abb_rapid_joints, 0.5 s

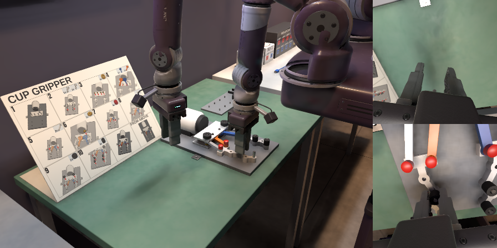R joints -57 56 20 99 1 4 56, 252 108 47, 0 1 -100, 0 -100 -1, 17. L joints 17 50 -1 124 -1 6 -129, 374 289 131, 0 0 -100, -92 39 0, 37. Torso joints 920. Base. Camera -127 858 571, 54 -69 -47, -79 -61 -2
T_ROB_R: MoveAbsJ [-57.1,55.5,20.5,99.2,0.6,4.4,56.3], vmax, fine, tool0;
T_ROB_R: g_MoveTo 16.8;
T_ROB_L: MoveAbsJ [17.5,50.3,-0.6,124.4,-1.2,6.0,-129.1], vmax, fine, tool0;
T_ROB_L: g_MoveTo 36.6;
Set_torso [920.2];
Set_base [0.0,0.0,0.0];

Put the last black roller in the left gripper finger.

T_ROB_R: MoveAbsJ [-57.1,56.1,20.3,98.9,0.9,4.3,55.9], vmax, fine, tool0;
T_ROB_R: g_MoveTo 27.8;
Set_base [0.1,-0.1,0.0];
